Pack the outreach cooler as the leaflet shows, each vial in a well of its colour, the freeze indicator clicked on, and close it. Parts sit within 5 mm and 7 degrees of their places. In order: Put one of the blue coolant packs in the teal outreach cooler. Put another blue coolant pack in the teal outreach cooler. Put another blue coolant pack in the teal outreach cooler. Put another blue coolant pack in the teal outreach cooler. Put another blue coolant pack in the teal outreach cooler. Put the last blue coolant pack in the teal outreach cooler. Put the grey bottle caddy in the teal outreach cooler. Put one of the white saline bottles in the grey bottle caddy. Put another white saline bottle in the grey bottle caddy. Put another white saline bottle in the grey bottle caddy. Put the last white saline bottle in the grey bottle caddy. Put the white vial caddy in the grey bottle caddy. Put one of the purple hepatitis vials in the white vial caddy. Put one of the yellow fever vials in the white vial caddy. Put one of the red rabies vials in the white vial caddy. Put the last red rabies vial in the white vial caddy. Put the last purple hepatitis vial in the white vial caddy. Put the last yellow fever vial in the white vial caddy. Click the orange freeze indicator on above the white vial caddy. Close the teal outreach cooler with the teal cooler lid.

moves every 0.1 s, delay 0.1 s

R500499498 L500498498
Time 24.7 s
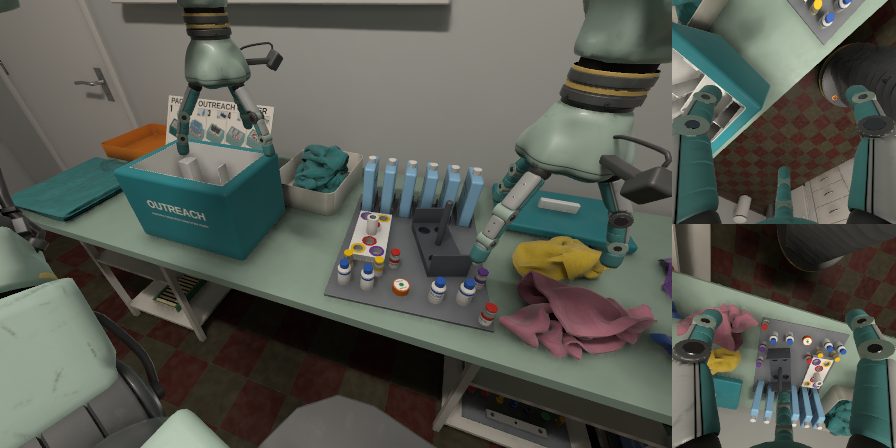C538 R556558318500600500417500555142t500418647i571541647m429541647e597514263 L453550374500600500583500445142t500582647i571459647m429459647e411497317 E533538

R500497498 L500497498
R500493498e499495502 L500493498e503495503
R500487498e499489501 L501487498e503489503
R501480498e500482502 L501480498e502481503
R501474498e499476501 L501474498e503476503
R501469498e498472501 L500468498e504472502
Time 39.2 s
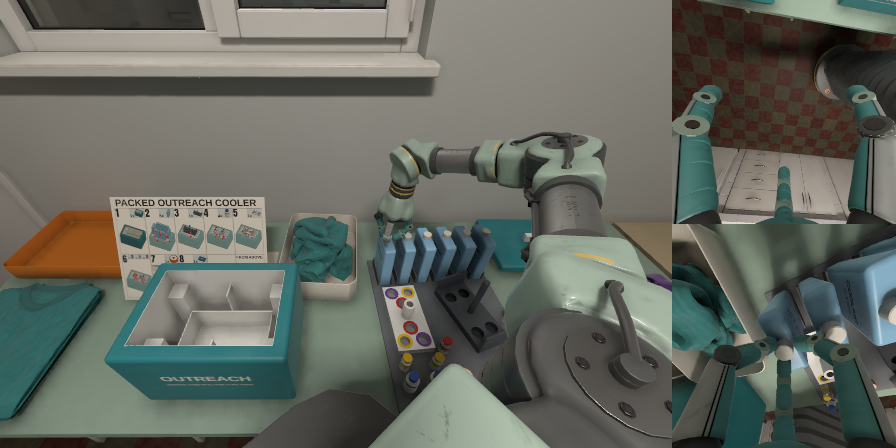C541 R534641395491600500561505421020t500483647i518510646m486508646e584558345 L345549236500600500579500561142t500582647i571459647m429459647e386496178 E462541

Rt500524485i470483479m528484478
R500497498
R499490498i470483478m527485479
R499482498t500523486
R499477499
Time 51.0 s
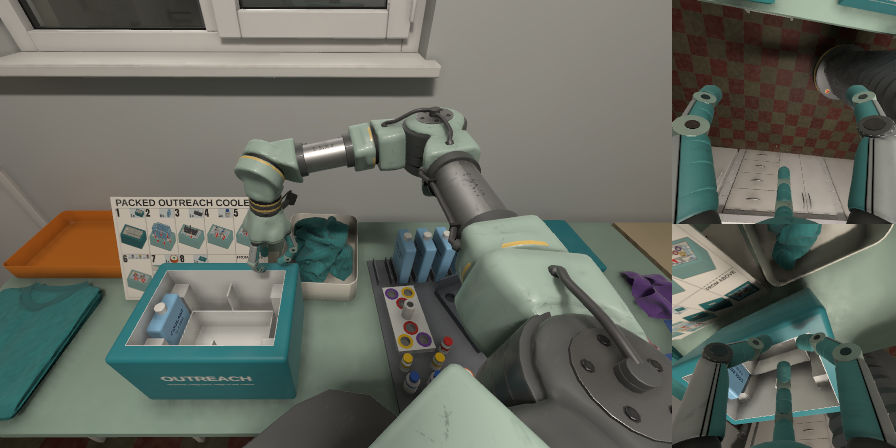C541 R466624361489599501556507417032t500476646i521512647m479512646e545553357 L345549235500600500579500561142t500582647i571459647m429459647e386496177 E462541

R567500528500498499500
R567499528
R567499527500498499500
R567498527
R567498528499498499500
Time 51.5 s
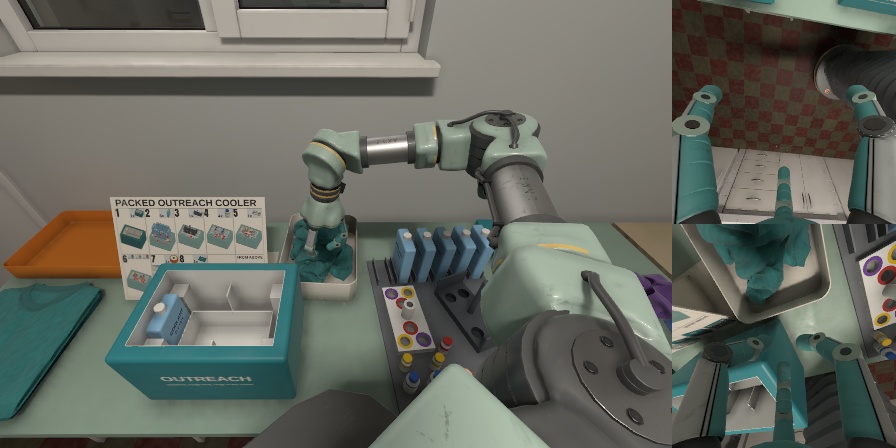C541 R494624373490600501558506419032t500476646i521512647m479512646e569553352 L345549236500600500579500561142t500582647i571459647m429459647e386496177 E462541

R567497528
R567498528500498500500
R566497527
R566498527500498500500
R566497527
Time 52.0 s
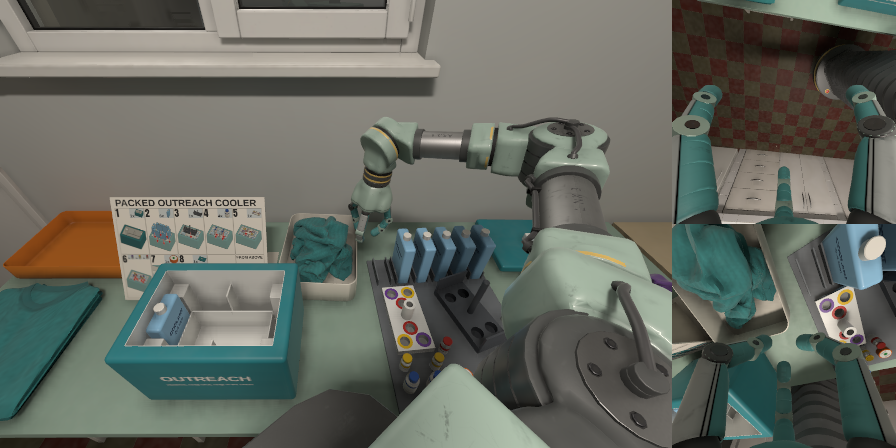C541 R518624383490600500560506420032t500476646i521512647m479512646e583554345 L345549236500600500579500561142t500582647i571459647m429459647e386496178 E462541

R563498526500498499500
R558499524
R547505519
R536512514500499499500
R521517508
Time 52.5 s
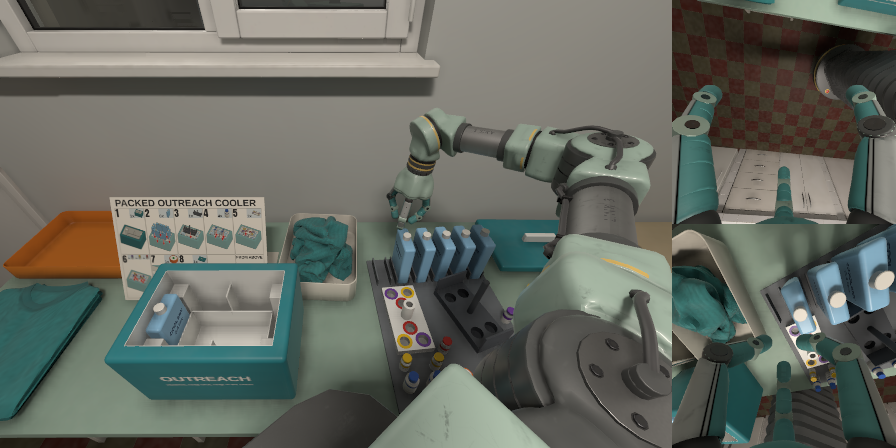C541 R545624395490600500562506421032t500476646i521512647m479512646e592556338 L345549236500600500579500561142t500582647i571459647m429459647e385496178 E462541

R511517503
R503513500
R501508499
R500504499
R500502498
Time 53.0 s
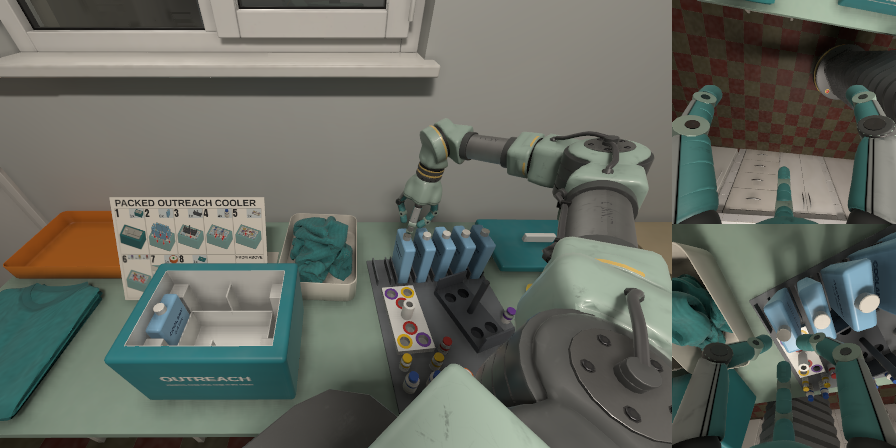C541 R549631396491600499562505422032t500476646i521512647m479512646e592557339 L345549236500600500579500561142t500582647i571459647m429459647e385496178 E462541

hold
R500500499
R500499499
hold
hold
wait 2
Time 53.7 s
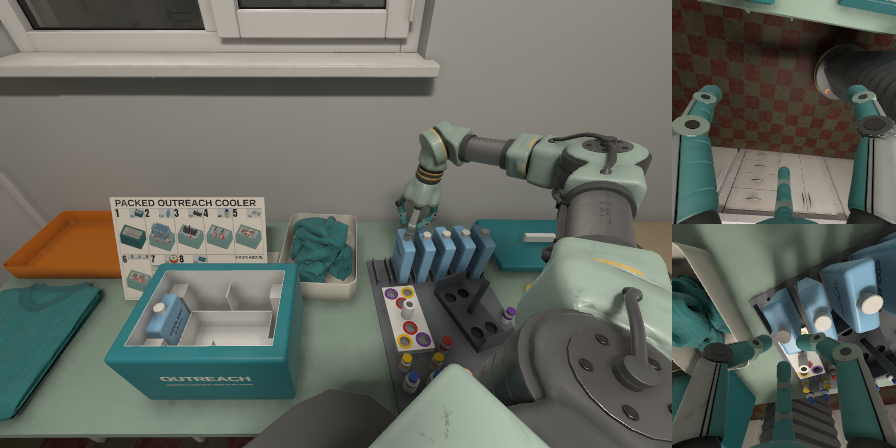C541 R549632396491600499562505422032t500476646i521512647m479512646e592557339 L345549236500600500579500561142t500582647i571459647m429459647e385496178 E462541

R499498498
R498498498
hold
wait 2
R499506499
R499514500500501500500
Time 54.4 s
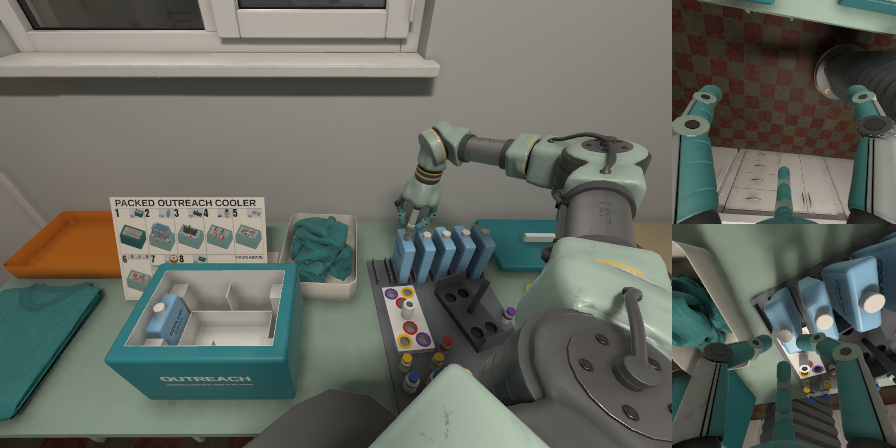C541 R548632396491600499562505422032t500476646i521512647m479512646e592557339 L345549236500600500579500561142t500582647i571459647m429459647e385496178 E462541

R498520500
R498521500i499500500
R499518500t500506498i492496497m507496497
R500514499t500501500i499499500m501500500
Rt500507497i490494495m509495496
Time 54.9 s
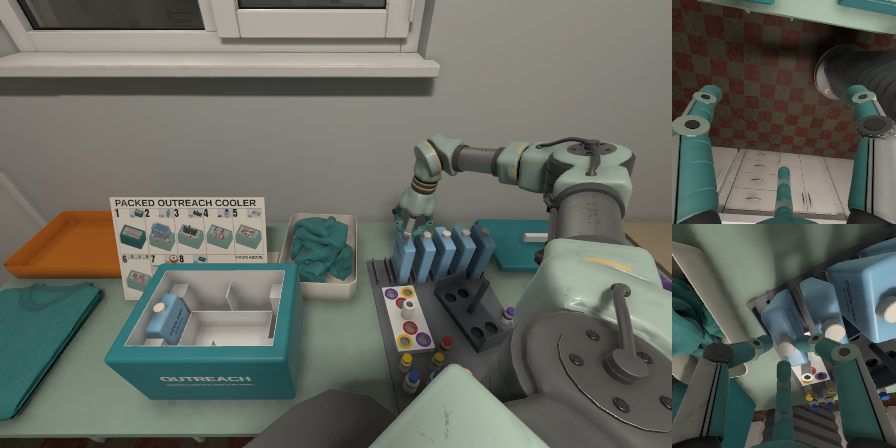C541 R548640397491600499561505421026t500479645i518511645m482510645e590559340 L345549236500600500579500561142t500582647i571459647m429459647e385496178 E462541

Rt500498501i503501501m497502502
Rm497502502
R500499499t500500502
Rt500503501
Rt500504500
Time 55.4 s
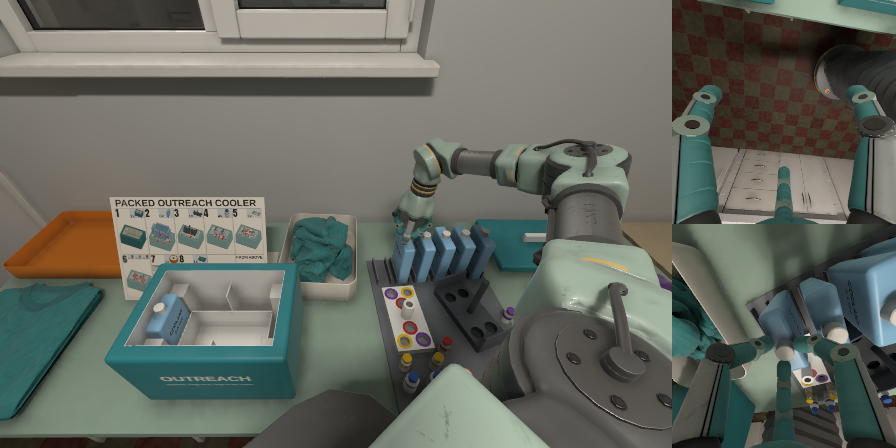C541 R548641397491600499561505421027t500479646i519511646m481511647e590560341 L345549236500600500579500561142t500582647i571459647m429459647e385496178 E462541

Rt500505500
Rt500501500i499500500m501499500
Rt500510495i487493494m514492493
Rt500519490i475486486m525485485
Rt500524485i470483479m529483479
R500497498t500519489i474485483m522487485
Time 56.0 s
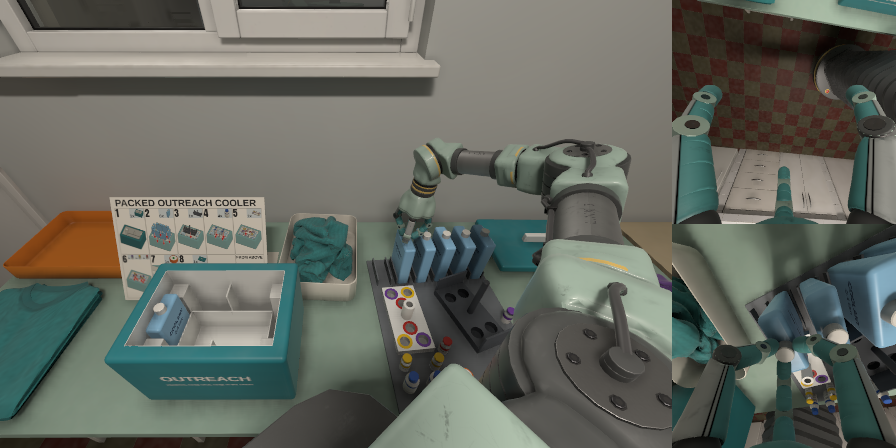C541 R548641397491600499561505421017t500486645i517510645m486508644e589560341 L345549236500600500579500561142t500582647i571459647m429459647e385496178 E462541

R500490498t500521487i471484480m524486483
R499482498t500522487i470483479m525486482
R499477499i470483478
R499477499m525485482e501492500
R499482498e501493500
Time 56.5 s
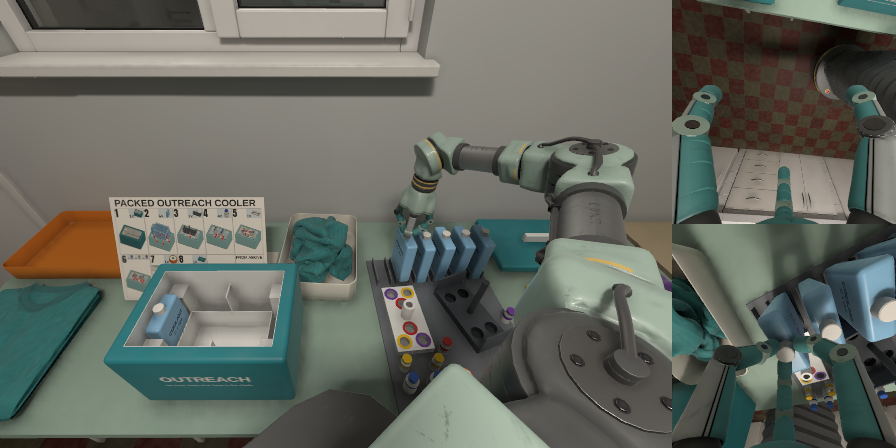C541 R548637396492600499561505421017t500486645i518510646m487508644e590559340 L345548236500600500579500561142t500582647i571459647m429459647e385496177 E462541

Re499495501
hold
hold
hold
hold
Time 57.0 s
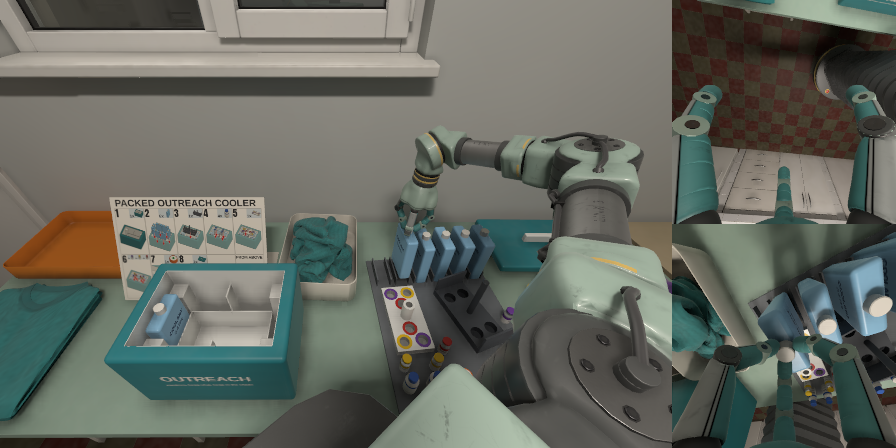C541 R548634396492600499561505421017t500486645i518510646m487508644e591557340 L345549236500600500579500561142t500582647i571459647m429459647e385496177 E462541

R499487498
R496476496500499501500
R487465491500496500500
R477459484500492499500
R465457478500488499500
R456456473500486499500i472486481
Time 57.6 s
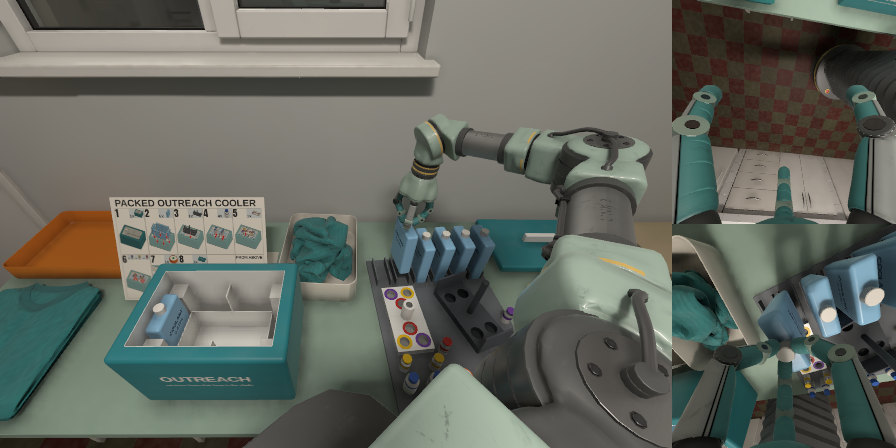C541 R545626394492600499564504423015t500486645i515508644m487509644e591555339 L345549236500600500579500561142t500582647i571459647m429459647e385496177 E462541

R451458470500484498500
R449458469500483498500
R448459468500483498500m524484482
R448460468500483498500e469479516
R447462467499483499500e465475516
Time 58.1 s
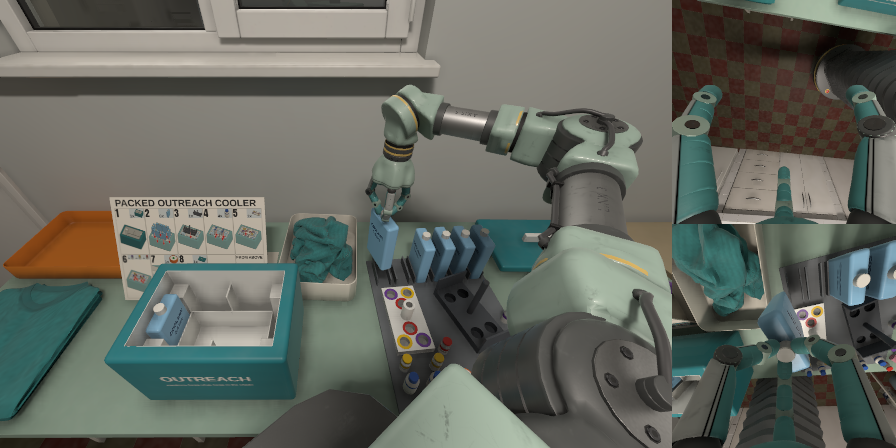C541 R525609384495600498580503440015t500486645i515508644m487508644e585550343 L345549236500600500579500561142t500582647i571459647m429459647e385496177 E462541

R447463467499482499500e461475516
R447464467499482499500
R446465466499482498500
R445467466499482499500
R444470466498482499500
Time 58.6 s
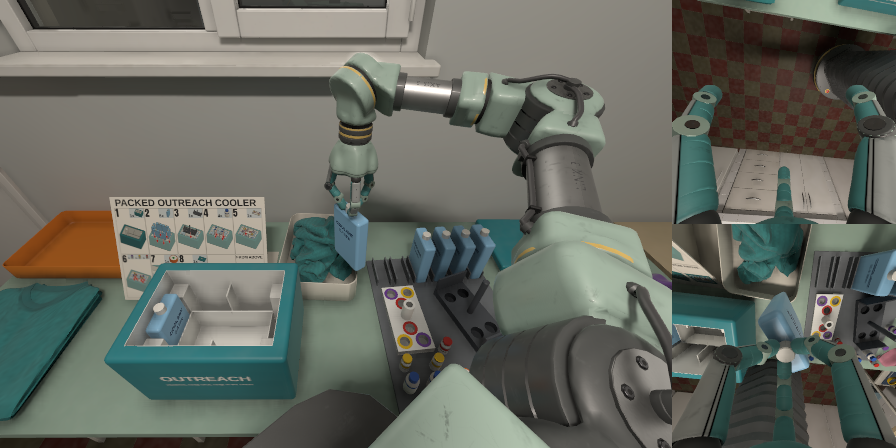C541 R501594369498600496593500464015t500486645i515509644m487508644e567538350 L345548236500600500579500561142t500582647i571459647m429459647e386496177 E462541

R443473465498481499500
R442477465498481499500m525483481
R442482464499480499500
R441486464498480499500
R441489463498480499500
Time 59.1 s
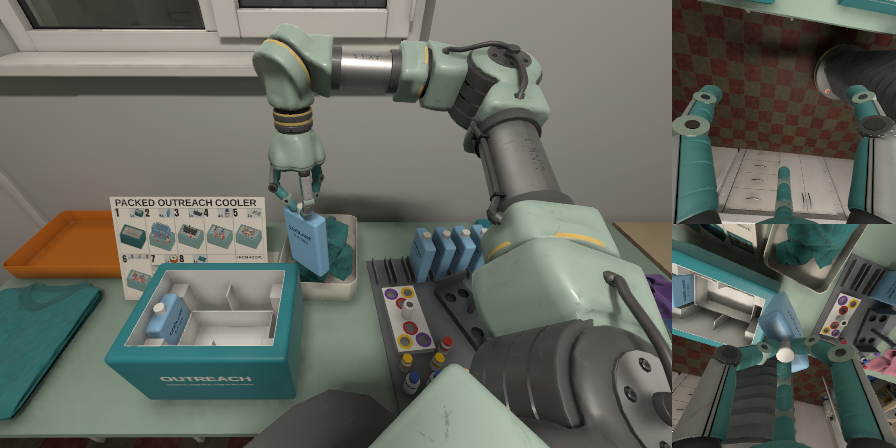C541 R479585357501600493599498488015t500486645i515509644m487508644e549531353 L345548236500600500579500561142t500582647i571459647m429459647e386496177 E462541

R440490463498480499500
R440490463498480500500
R441491464497480500500
R441491464497480500500
R441491464497480500500
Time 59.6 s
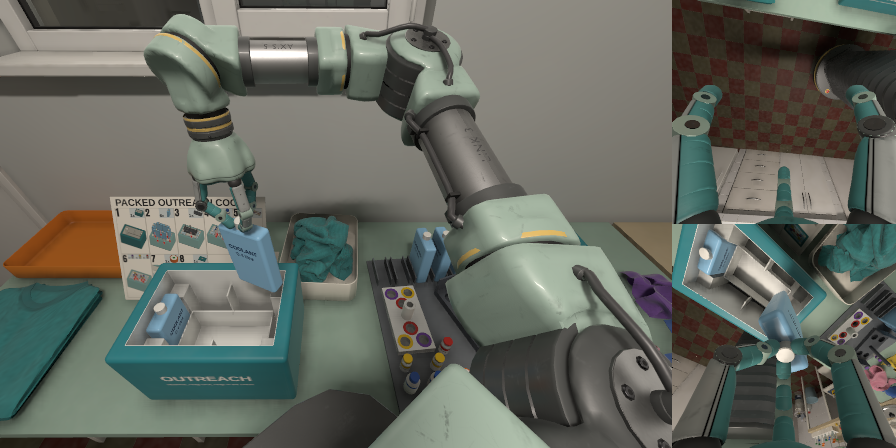C541 R452581341505599491598496520015t500486645i514509644m486508644e516526350 L345549235500600500579500561142t500582647i571459647m429459647e386496177 E462541

R442490464497480500500
R444491465497481500500
R449492468497483500500i474485481
R455494471498485500500
R465501478498488501500
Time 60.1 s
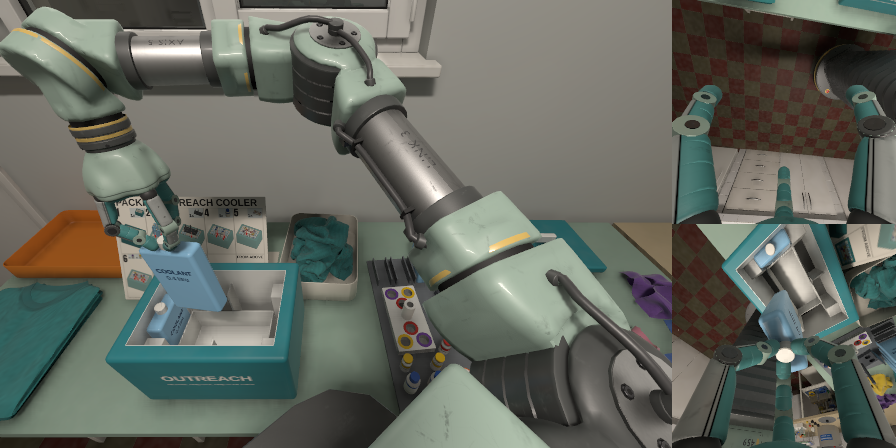C541 R430579328509599489590497544015t500486645i514509644m486507645e495524340 L346549235500600500579500561142t500582647i571459647m429459647e387496177 E462541

R475510484499491501500
R486516491
R494516495500497500500
R499511498
R501507499
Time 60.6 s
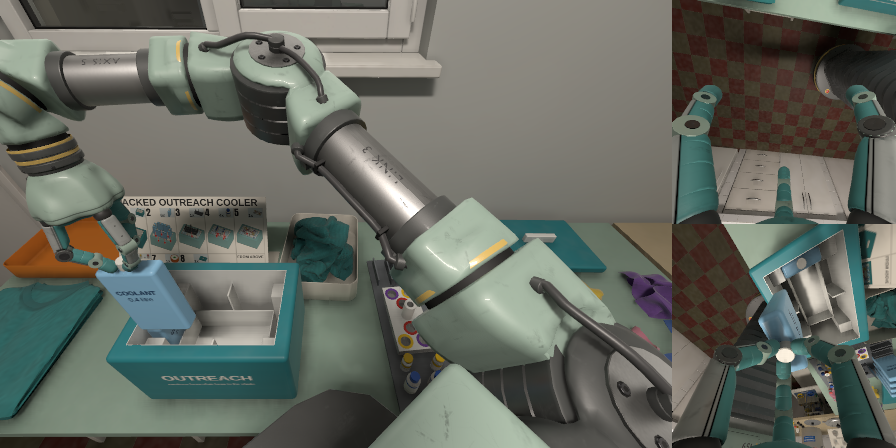C541 R419583322510599488584498555015t500486645i514509644m486507645e484527334 L346549236500600500579500561142t500582647i571459647m429459647e387496178 E462541

R502503499i475484482m526484480
R503501499
R503500499
hold
hold
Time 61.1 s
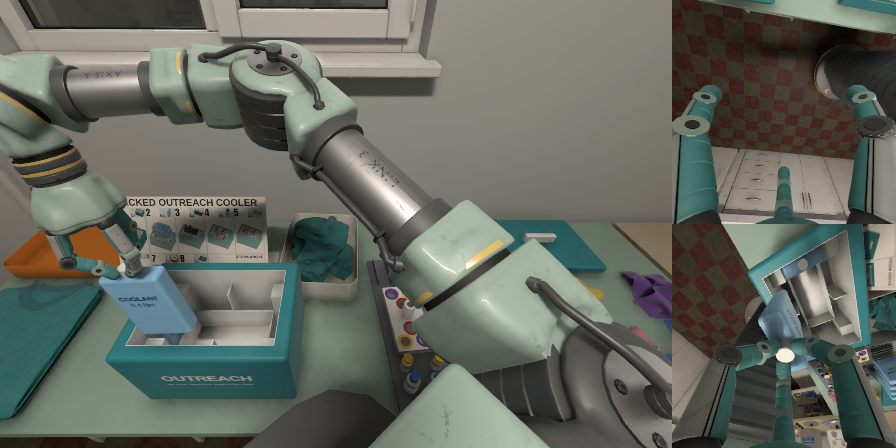C541 R418586322510599488583498555015t500486645i515509644m486508644e483528334 L346549236500600500579500561142t500582647i571459647m429459647e387496177 E462541

R502498500
hold
hold
hold
hold
hold
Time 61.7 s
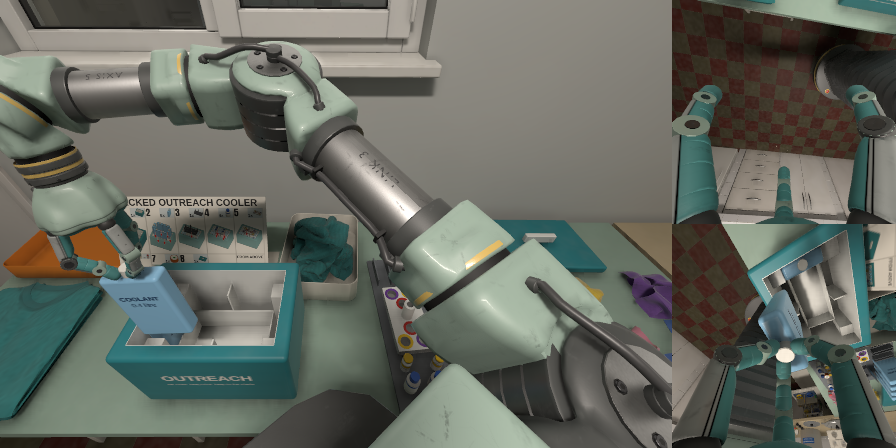C541 R418586322510599488583498555015t500486645i515509644m486508644e483528334 L346549236500600500579500561142t500582647i571459647m429459647e387496177 E462541

R504498500
R505498500
hold
hold
hold
R504504497500499500500
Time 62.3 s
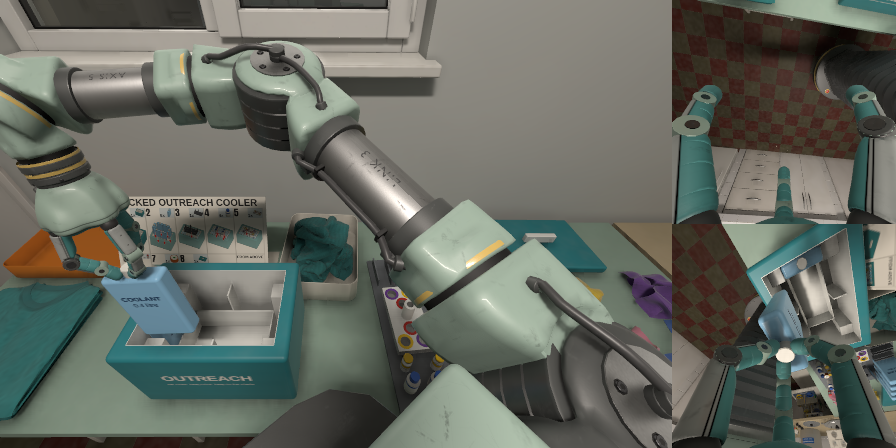C541 R419586322510599488583498555015t500486645i515509644m486508644e484528334 L346549236500600500579500561142t500582647i571459647m429459647e387496177 E462541

R505512495501499500500
R505521495
R504525496
R503527498
R503527498
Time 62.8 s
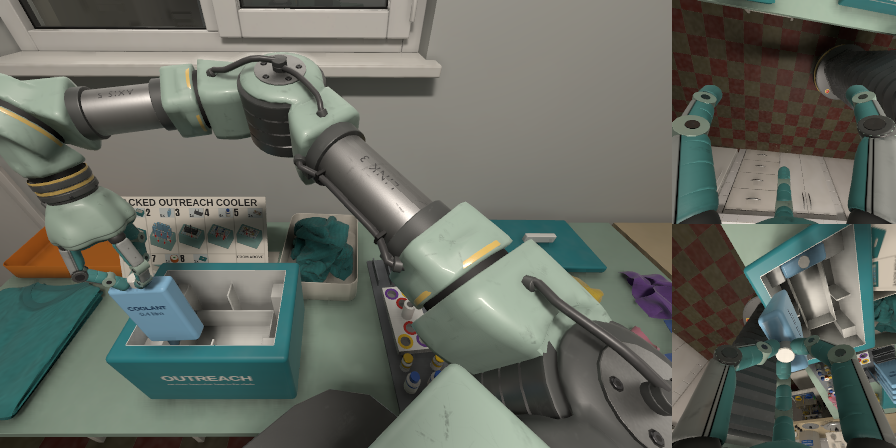C541 R420592321510599489583497556015t500486645i515509644m486508644e484532336 L346549236500600500579500561142t500582647i571459647m429459647e387496178 E462541

R502523498
R502518498
R499512498
R498509498
R501508498500500502500
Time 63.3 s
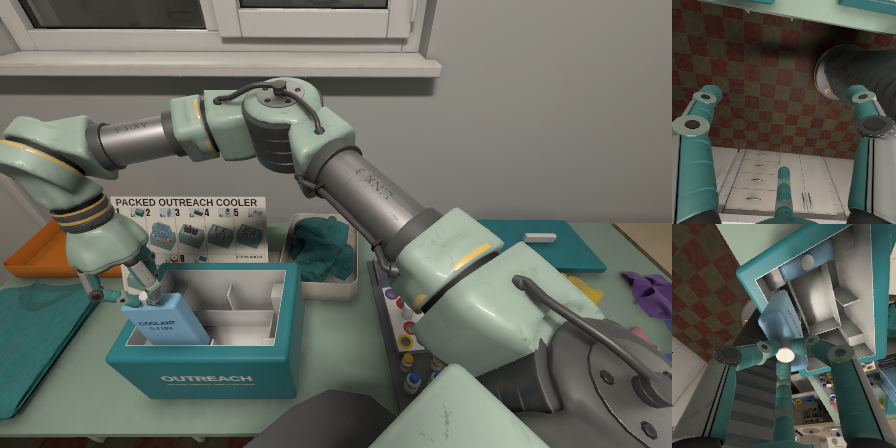C541 R420602320510599489583497556015t500486645i515509644m486508644e484538337 L346549236500600500579500561142t500582647i571459647m429459647e387496177 E462541

R505508499500500503500
R506506499500500503500
hold
hold
hold
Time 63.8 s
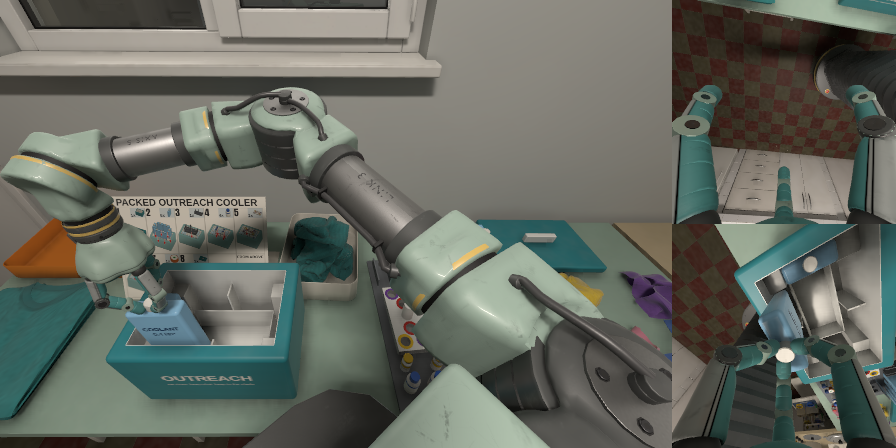C541 R420606320508599489583500556015t500486645i515509644m486508644e485541339 L346549236500600500579500561142t500582647i571459647m429459647e387496177 E462541

R502497499t500522486i476484483m526483479
hold
R504501499500500501500
R506508499500500502500
R508516499500500503500
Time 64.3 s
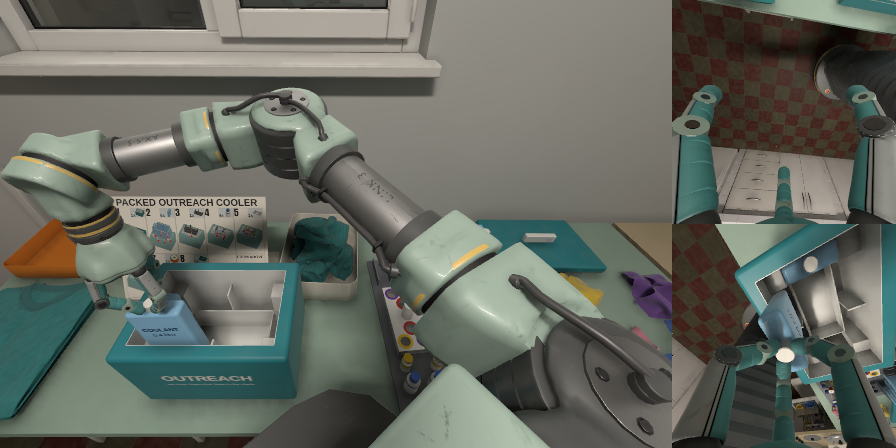C541 R420606320507599489583500556015t500486645i515508644m486508644e485541339 L346549236500600500579500561142t500582647i571459647m429459647e387496177 E462541

R509523499500500504500
R508529499499500504500
R505532500
R503533500
R502533501499500500500
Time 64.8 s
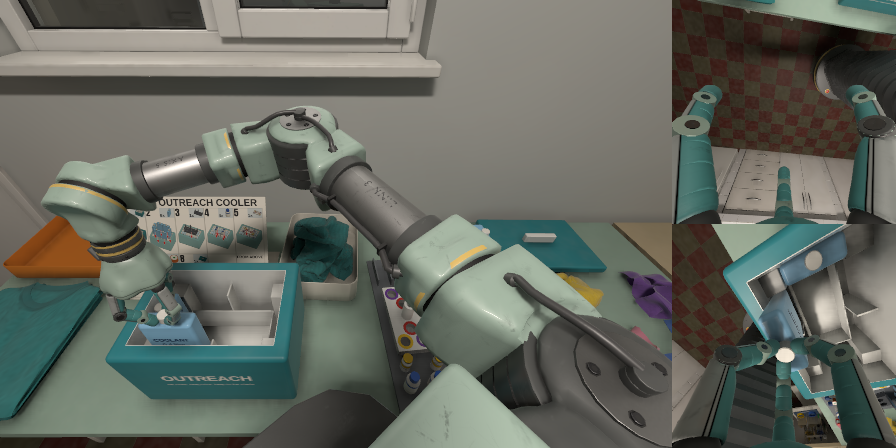C541 R422617320503599489583504556015t500486645i515508644m486507644e489549343 L346549236500600500579500561142t500582647i571459647m429459647e387496177 E462541

R502532501
R502530501
R502525500499500500500
R502518500
R502512500
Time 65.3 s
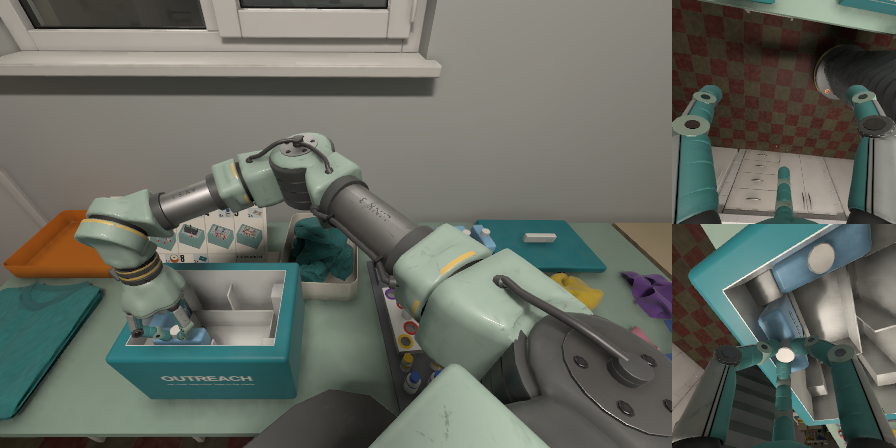C541 R422632320503599488583504556015t500486645i515508644m486507644e488559343 L346549236500600500579500561142t500582647i571459647m429459647e387496177 E462541

R502506500
R502504500t500511494i487492493m514491491
Rt500500501i499500500m501500500
R502499500t500499500i501501500m499501500
Rt500498500i502501500m498501500
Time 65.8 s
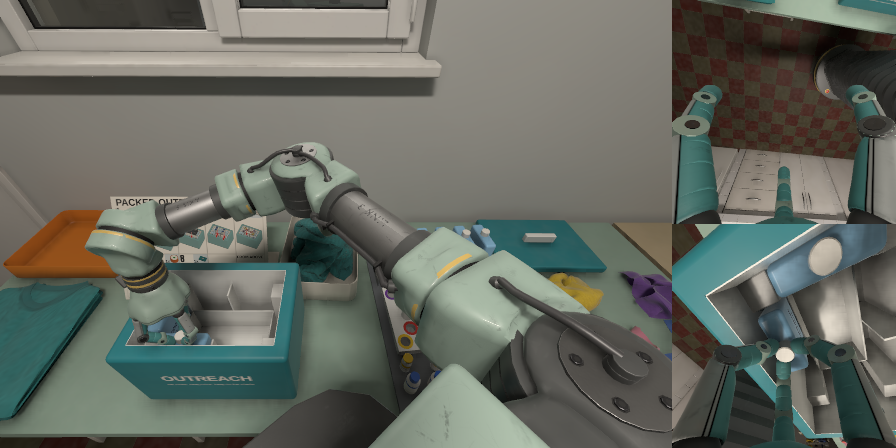C541 R422635320503599487583505556017t500485646i515509645m486508645e488561343 L346549236500600500579500561142t500582647i571459647m429459647e387496177 E462541

Rt500497499i503501499m498501499
hold
Ri501500500m499501500
Ri499500500m499501500
R501497501
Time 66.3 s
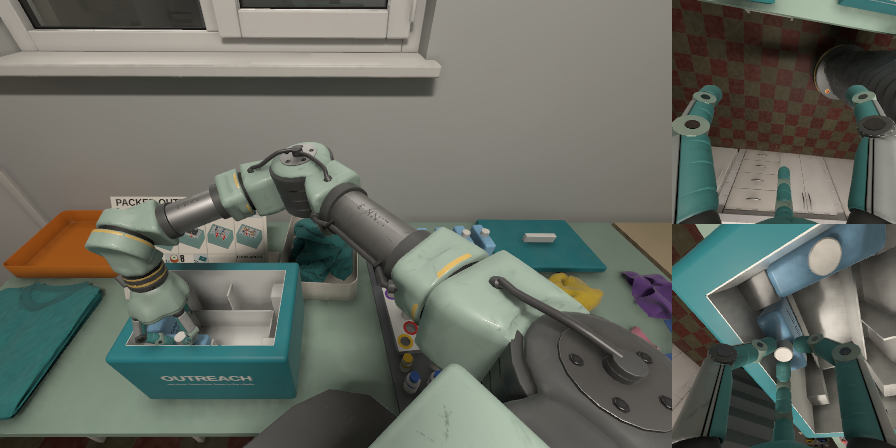C541 R422635321503599487583505556024t500481645i519510644m482510645e488561343 L346549236500600500579500561142t500582647i571459647m429459647e387496178 E462541

R501494502
R501488502
R502481501
R503474500t500498500
R504469501t500496501i502501502m499500501e503485502
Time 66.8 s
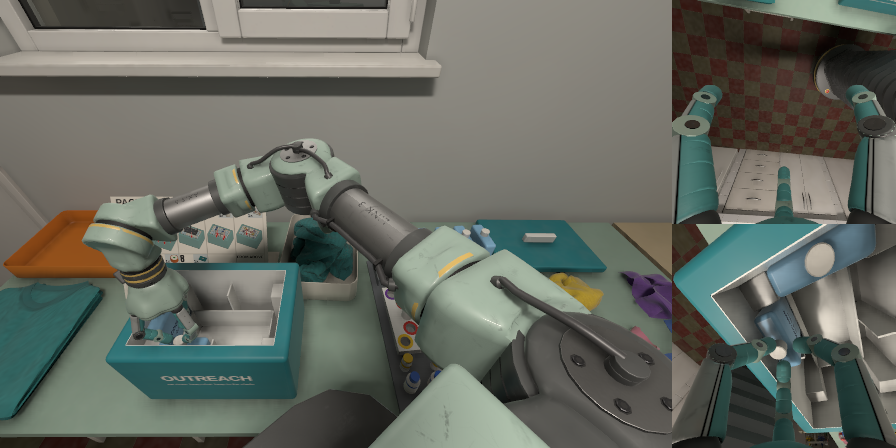C541 R422632321503599487583505556024t500481645i517510644m481510645e488559343 L346549236500600500579500561142t500582647i571459647m429459647e387496178 E462541

R511469504500499501500t500496501i503501502m499501501
R521472510501498501500t500497501i503502502m498501502
R535481518501497501500m499501501
R548493525501496501500
R558503531501495502500t500499500
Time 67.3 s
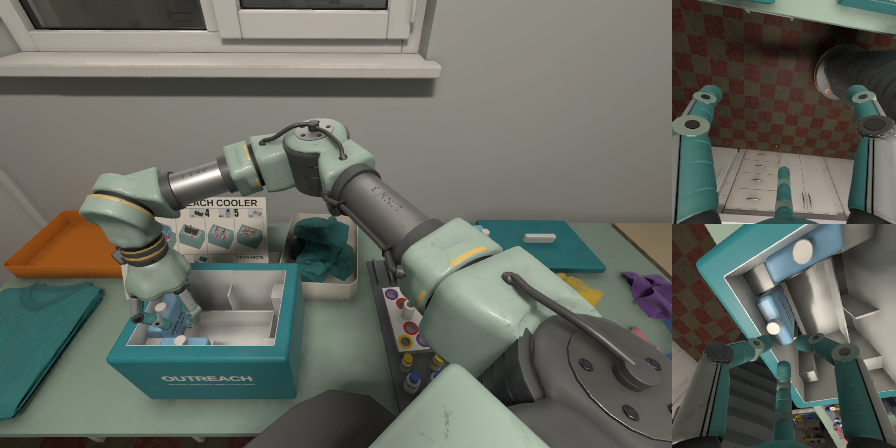C541 R429621325502599488582505558031t500477646i520512647m479512647e499552349 L346549236500600500579500561142t500582647i571459647m429459647e387496178 E462541

R564508534501494502500
R566509535501494502500
R566507534501494502500m499501500
R565505534501494502500
R563502532502494502500
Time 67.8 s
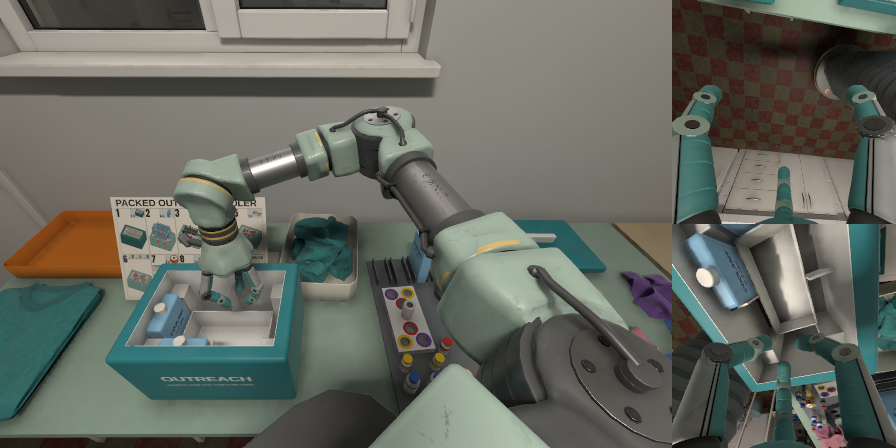C541 R452624337500599490577507563032t500476646i521512647m479512647e520552356 L346549236500600500579500561142t500582647i571459647m429459647e386496177 E462541

R557500529502495501500
R549500525501496501500
R538499520501497501500
R529500515
R526499513501498500500
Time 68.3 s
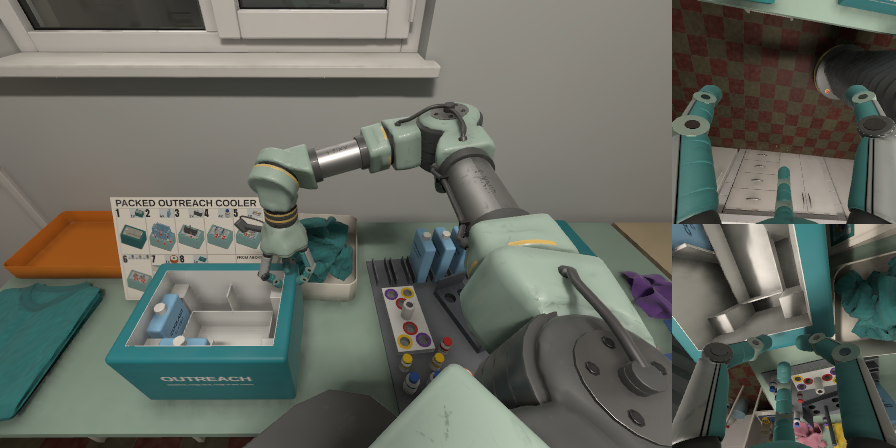C541 R475625350498600492572507569033t500476646i521512647m479513647e546551357 L345549236500600500579500561142t500582647i571459647m429459647e386496177 E462541

R529499515501497500500
R538498520501496501500
R550498526501495502500
R559498531501495502500
R565498533502494502500
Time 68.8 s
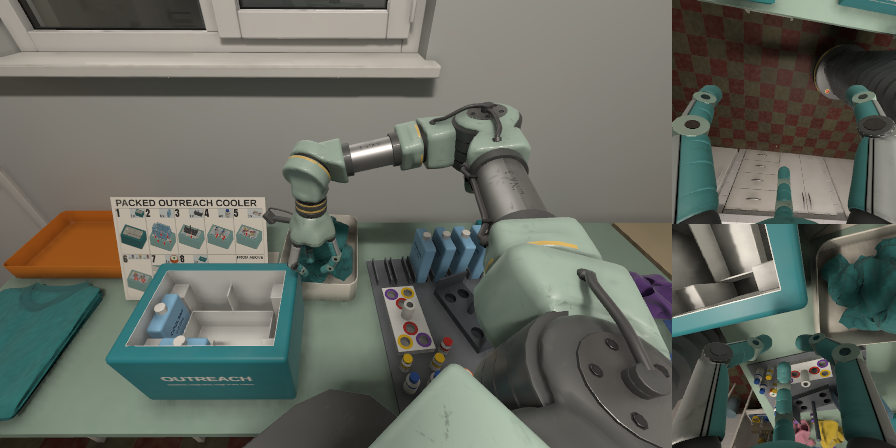C541 R487625357497600493569507572033t500476646i521512647m479513647e558551355 L345549236500600500579500561142t500582647i571459647m429459647e386496177 E462541

R566498535502494501500
R566498535502494501500
R566497535502494501500
R566497534502494502500
R566497534502494502500
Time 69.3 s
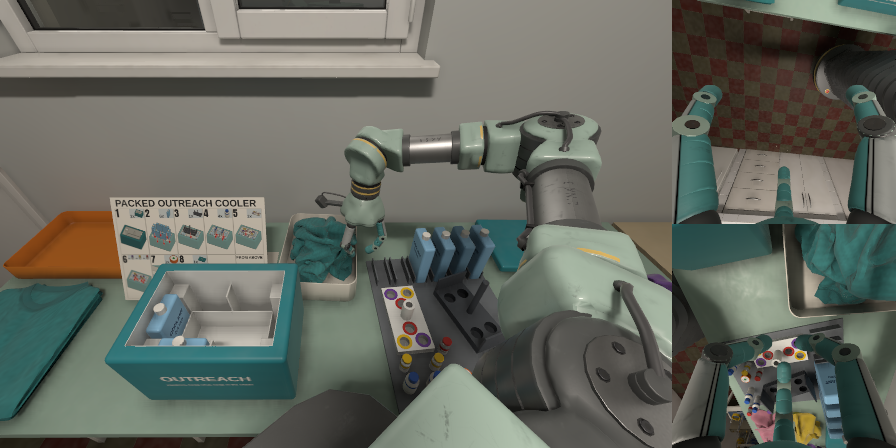C541 R513624371495600495563507578033t500476646i521512647m479513647e580552346 L345549236500600500579500561142t500582647i571459647m429459647e385496177 E462541

R565497534502494502500
R565497534502494501500
R566498534502494501500
R564498534503494501500
R561498532503495501500
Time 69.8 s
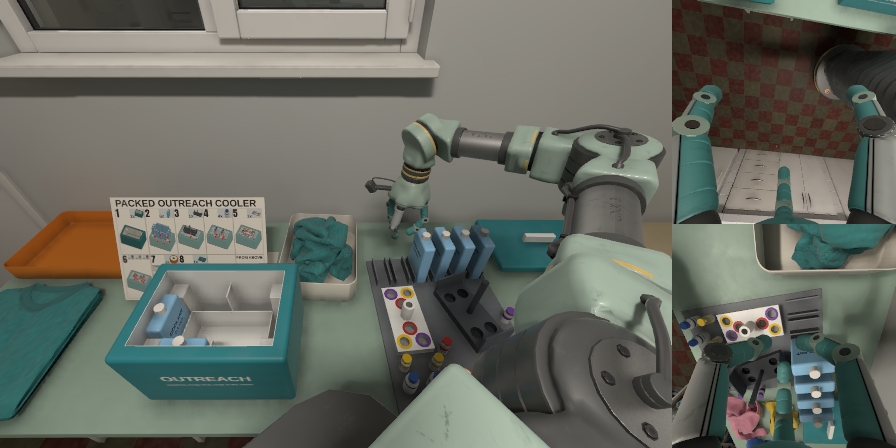C541 R540624385492600496555507583033t500476646i521512647m479513647e594554337 L345549236500600500579500561142t500582647i571459647m429459647e385496178 E462541

R552501527502495501500
R542508521502496500500
R529514514
R517517508
R507515503
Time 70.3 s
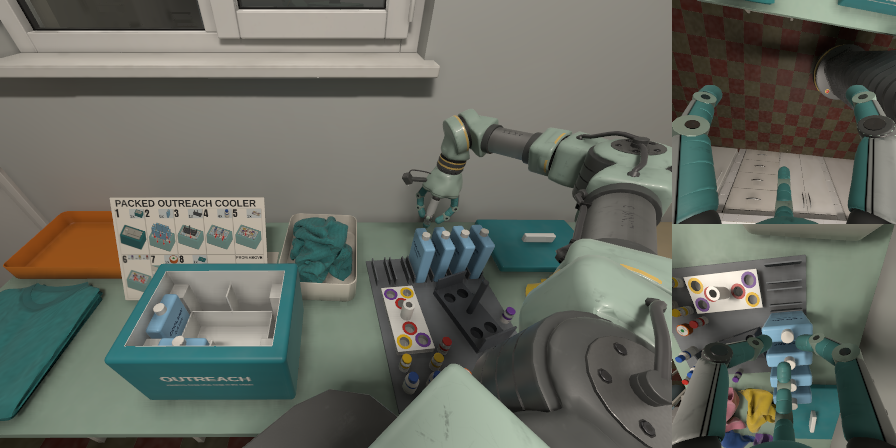C541 R561626397491600499550506586033t500476646i521512647m479513647e597556335 L345549236500600500579500561142t500582647i571459647m429459647e385496178 E462541

R501511500
R500506499
R500503499
R500501498
R500501498
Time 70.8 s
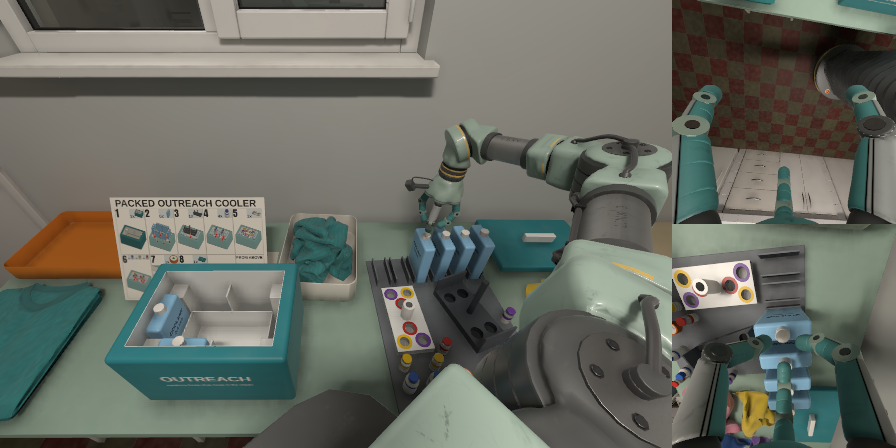C541 R563631398492600499550505587033t500476646i521512647m479513647e596557335 L345549236500600500579500561142t500582647i571459647m429459647e385496178 E462541

hold
hold
hold
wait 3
R498498498
hold
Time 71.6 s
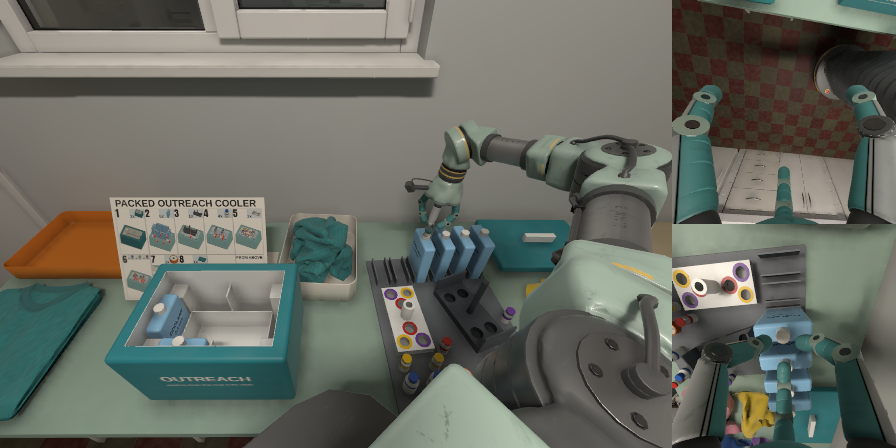C541 R563632398492600499550505587033t500476646i521512647m479513647e596557335 L345549236500600500579500561142t500582647i571459647m429459647e385496178 E462541

hold
R499498499
hold
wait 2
R499505498500499501500m501499500
R498513498
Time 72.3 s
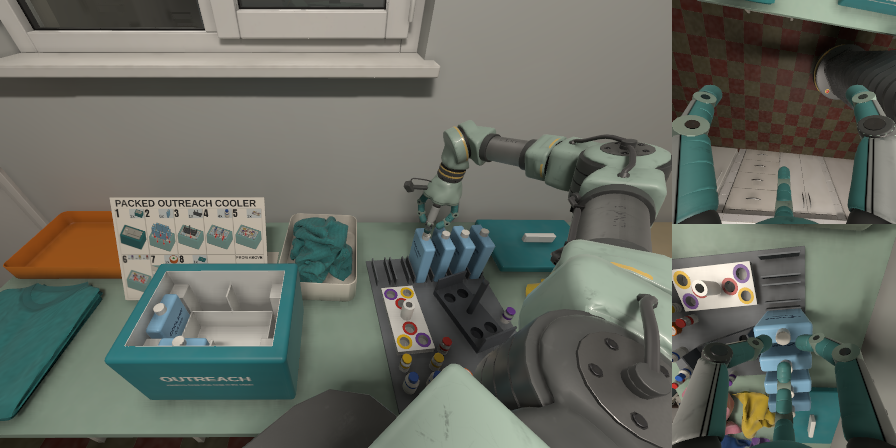C541 R562632398491600499550505587032t500476646i521512647m479512647e596557335 L345549236500600500579500561142t500582647i571459647m429459647e385496178 E462541

R498519498
R498520498501499500500i499499500
R499518498t500505498i493496497m507496497
R499514498t500501500i499499500m501500500
R499508498t500506498i493496497m508496497
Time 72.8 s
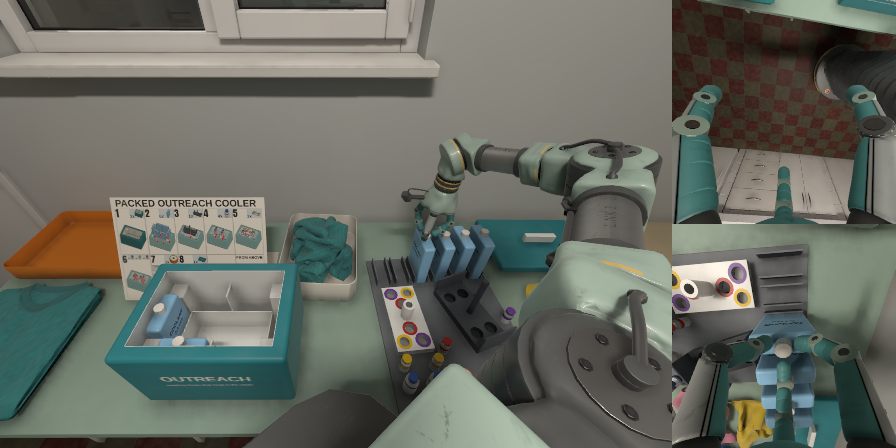C541 R562640397491600499548505587025t500478645i517510645m483510645e595558337 L345549236500600500579500561142t500582647i571459647m429459647e385496178 E462541

Rt500499501i503502501m497502501
hold
Rt500501502i500500502m497502502
R500499499t500503501m497501502
Rt500505500
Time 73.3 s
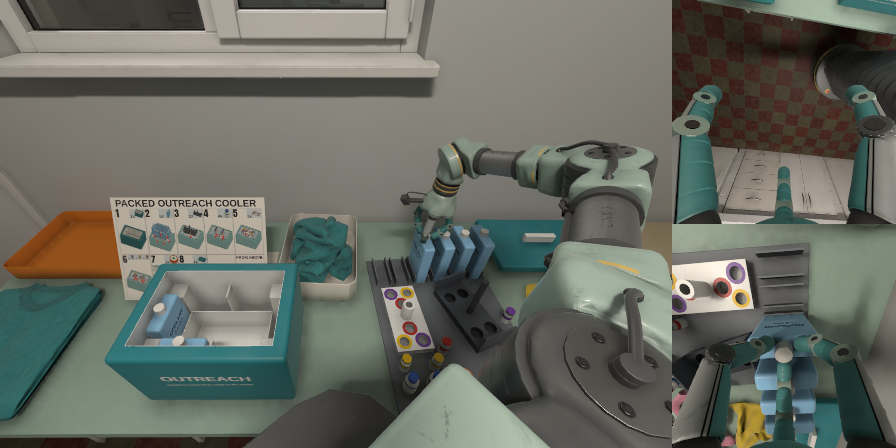C541 R561641397491600500548505587026t500479647i518511647m481511646e595559337 L345549236500600500579500561142t500582647i571459647m429459647e385496178 E462541

Rt500506500i495497500m499500500
Rt500505498i494497497m506496497
Rt500514493i483490490m519489490
Rt500521487i475485481m528484482
Rt500517490i480488486m523487486
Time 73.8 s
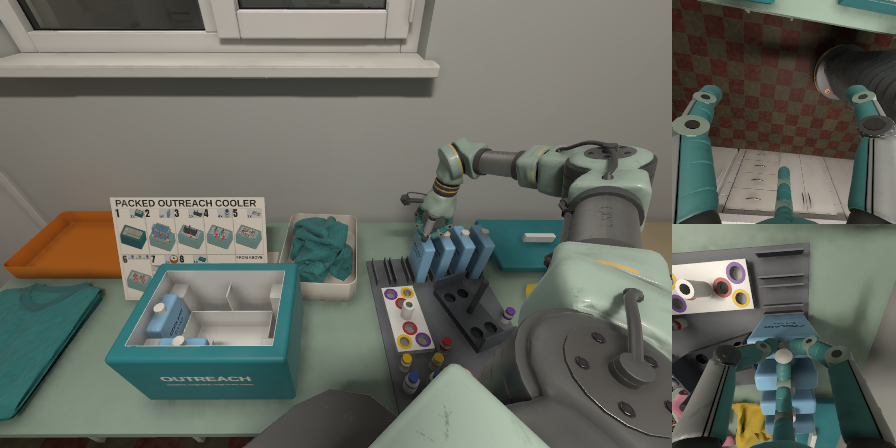C541 R562641397491600500548505587018t500485646i513507645m482510646e595559337 L345549236500600500579500561142t500582647i571459647m429459647e385496178 E462541

R500497499t500518490i479488486m525486485
R499490499t500520488i476487483m528485482
R499482499t500522487i474485480m530483479
R499477499t500523486i473484479m532482477
R500477498
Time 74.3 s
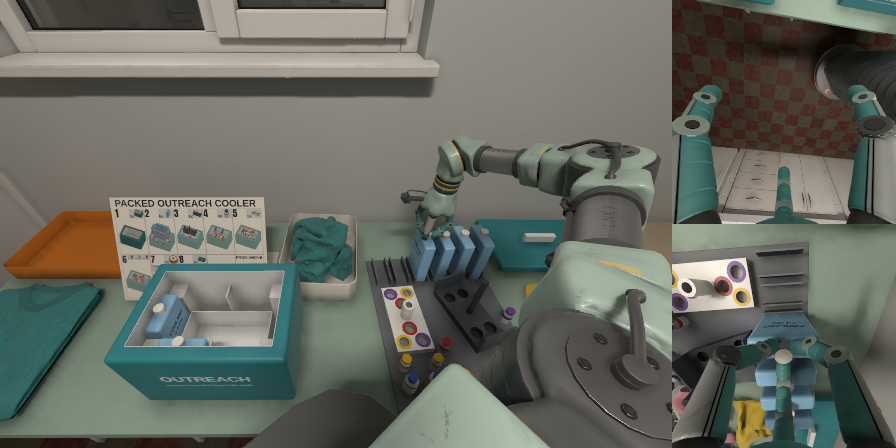C541 R561638397492600499548504588017t500485646i512507645m482510646e595558336 L345549236500600500579500561142t500582647i571459647m429459647e385496177 E462541

R500482498
hold
hold
hold
hold
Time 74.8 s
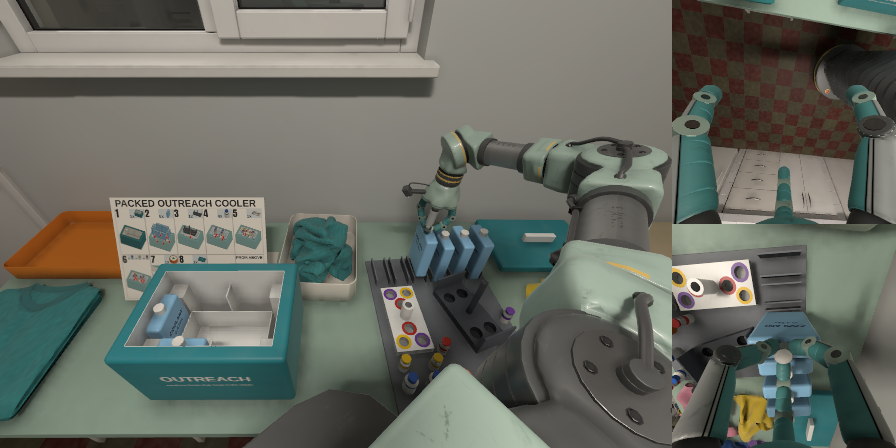C541 R562634397492600500548504587017t500485646i512507645m482510646e596557336 L345549236500600500579500561142t500582647i571459647m429459647e385496177 E462541

R498487498
R495476496500502501500
R485465493500505501500
R474461489500509500500e497489502 Le499500504
R461461485500513499500
